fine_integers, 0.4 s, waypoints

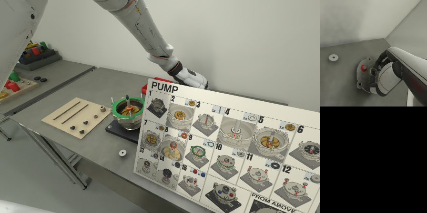R 718 -245 883, 0 -4 -100, 18 -98 4, 17, tips 24 40 155, 25 92 156, 9 64 89, -14 60 80, -31 60 72. Camera 136 -216 1321, 76 17 -63, 18 -98 -5
71785,-24517,88309,30845,2745,14,1710,2420,3967,15460,2496,9179,15576,927,6435,8852,-1393,6026,7980,-3111,5954,7217

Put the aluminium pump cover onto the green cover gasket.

71665,-24448,89408,30918,2345,-163,178,2607,5685,14816,2769,7535,14851,929,6438,8842,-1412,6062,7970,-3058,5953,7203
